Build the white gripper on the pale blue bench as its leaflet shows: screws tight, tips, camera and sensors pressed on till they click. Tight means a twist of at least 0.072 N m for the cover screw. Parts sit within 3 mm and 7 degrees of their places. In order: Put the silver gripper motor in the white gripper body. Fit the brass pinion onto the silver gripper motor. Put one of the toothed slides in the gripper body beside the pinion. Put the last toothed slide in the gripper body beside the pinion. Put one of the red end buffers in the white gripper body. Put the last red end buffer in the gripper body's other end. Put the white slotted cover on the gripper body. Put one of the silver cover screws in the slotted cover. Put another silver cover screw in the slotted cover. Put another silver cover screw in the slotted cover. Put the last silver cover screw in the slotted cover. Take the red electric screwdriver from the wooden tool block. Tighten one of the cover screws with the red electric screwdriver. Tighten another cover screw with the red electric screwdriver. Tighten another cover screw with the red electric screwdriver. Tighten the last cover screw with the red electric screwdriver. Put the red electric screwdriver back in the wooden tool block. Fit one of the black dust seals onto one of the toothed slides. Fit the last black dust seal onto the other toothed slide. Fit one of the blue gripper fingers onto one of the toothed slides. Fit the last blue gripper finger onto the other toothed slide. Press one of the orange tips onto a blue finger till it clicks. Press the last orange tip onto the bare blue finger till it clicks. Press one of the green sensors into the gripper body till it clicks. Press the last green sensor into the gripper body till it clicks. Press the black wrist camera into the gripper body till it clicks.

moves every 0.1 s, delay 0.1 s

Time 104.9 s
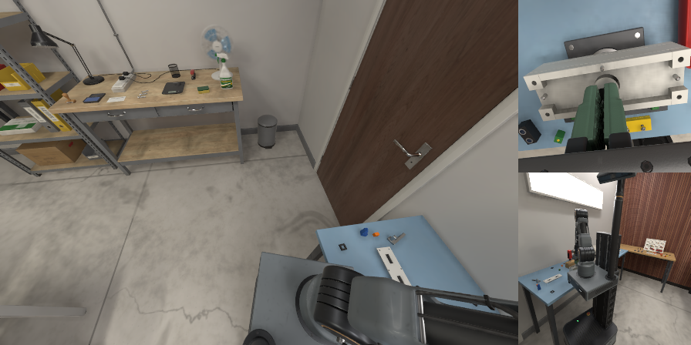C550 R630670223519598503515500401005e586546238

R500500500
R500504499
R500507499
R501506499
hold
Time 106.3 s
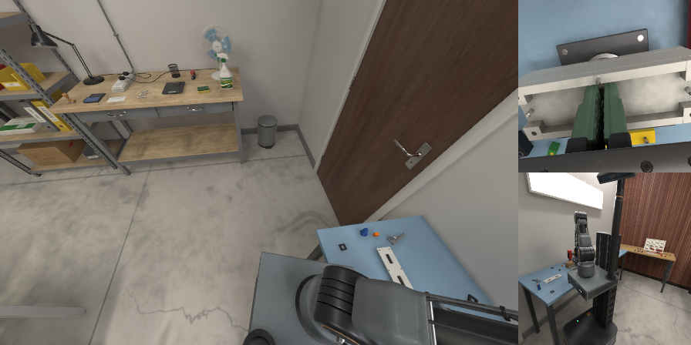C550 R630678222519598503515500401005e592551234

R499500500500500500514
R500500500500500500511
hold
hold
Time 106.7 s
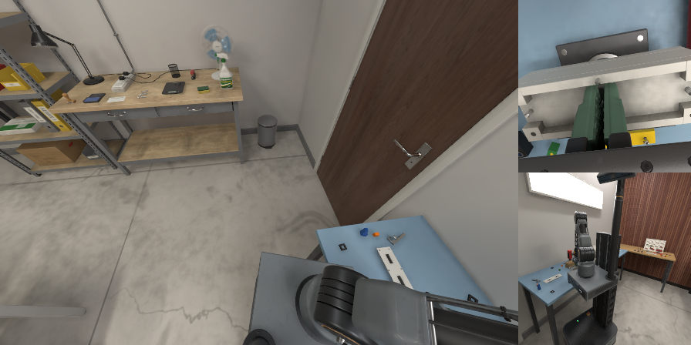C550 R630678222520598503515500401009e592551234

hold
hold
hold
hold
R500488501
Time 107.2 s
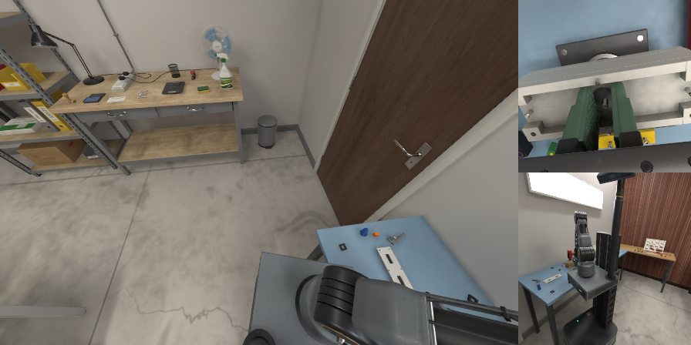C550 R630678222519598503515500401016e592551234

R499475500
R496465495
R493463490
R495463486
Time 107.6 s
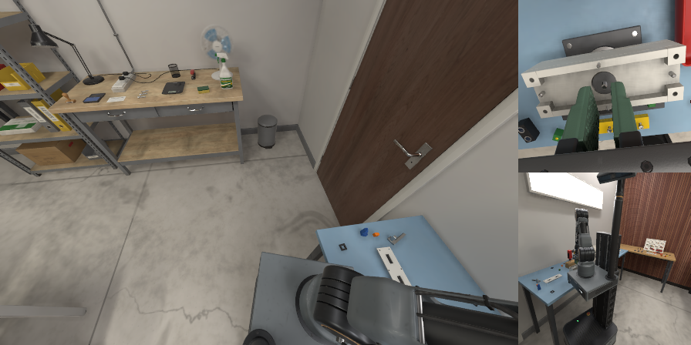C550 R629667221520598503515500401016e585545237

R495466487
R483469495
R470472505
R468480510
